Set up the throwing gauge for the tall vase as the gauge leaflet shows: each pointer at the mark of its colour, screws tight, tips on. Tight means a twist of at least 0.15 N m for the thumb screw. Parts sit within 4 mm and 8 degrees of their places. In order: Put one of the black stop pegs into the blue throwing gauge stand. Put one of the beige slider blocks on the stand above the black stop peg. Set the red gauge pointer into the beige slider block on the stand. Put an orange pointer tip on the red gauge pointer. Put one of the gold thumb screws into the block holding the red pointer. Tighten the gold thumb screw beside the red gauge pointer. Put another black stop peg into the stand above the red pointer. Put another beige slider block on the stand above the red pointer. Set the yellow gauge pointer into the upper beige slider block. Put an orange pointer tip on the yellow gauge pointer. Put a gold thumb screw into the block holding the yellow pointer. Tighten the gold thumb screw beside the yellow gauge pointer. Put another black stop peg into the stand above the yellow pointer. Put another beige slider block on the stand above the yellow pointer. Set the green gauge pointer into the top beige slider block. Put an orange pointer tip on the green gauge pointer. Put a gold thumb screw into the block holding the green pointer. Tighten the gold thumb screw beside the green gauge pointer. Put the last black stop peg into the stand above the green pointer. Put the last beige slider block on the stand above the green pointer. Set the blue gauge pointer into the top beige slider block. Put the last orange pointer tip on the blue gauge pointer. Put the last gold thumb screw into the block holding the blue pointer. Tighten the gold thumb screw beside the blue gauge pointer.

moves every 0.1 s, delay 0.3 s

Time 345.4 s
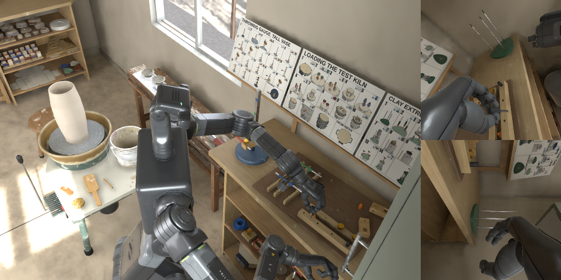C543 R600800400548555431588472539036t515521624i523572626m506572625r490540566l479539559e524759353 L599784467514599496416514552006t516465624i524444625m507445625r490457556l478458551e533747553

hold
hold
hold
hold
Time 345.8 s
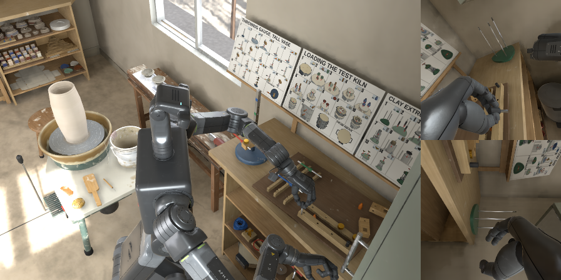C543 R599800400548555431588472539036t515521624i523572626m506572625r490540566l479539559e524759353 L589779469511598482412518545006t516465624i524444625m507445625r490457556l478458551e528750560

B501500506
B504501518
B507502530
B509503541
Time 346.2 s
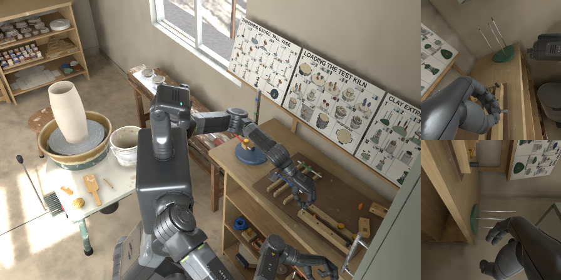C543 R600800400548555431588472539036t515521624i523572626m506572625r490540566l479539559e525759353 L590780469511598482412518545006t516465624i524444625m507445625r490457556l478458551e528749559

B512504552
B514504561
B515505567
B515505571
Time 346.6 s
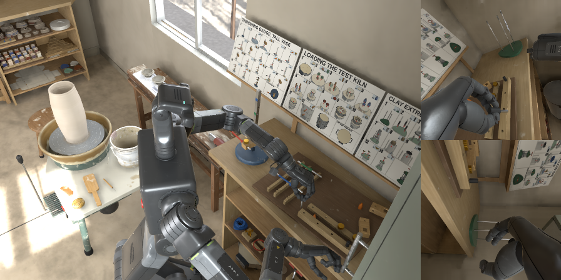C543 R605800409552555435585472545036t515521624i523572626m506572625r490540566l479539559e536759360 L591779478512598483410518539006t516465624i524444625m507445625r490457556l478458551e523749565

B516506575
B517506576
B516505574
B515505570
